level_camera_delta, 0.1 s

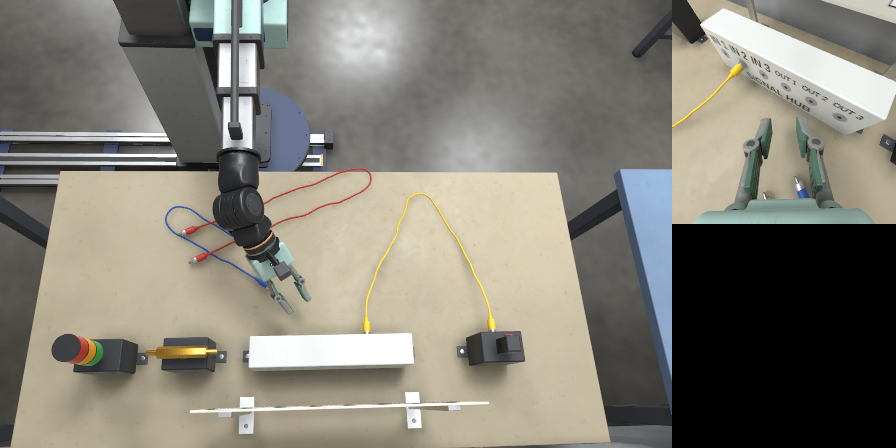R -20 991 196, 46 66 -60, -79 0 -61, 31. Camera 1073, 6 94 34, 100 -6 0

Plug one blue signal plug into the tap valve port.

R447506533499471499500
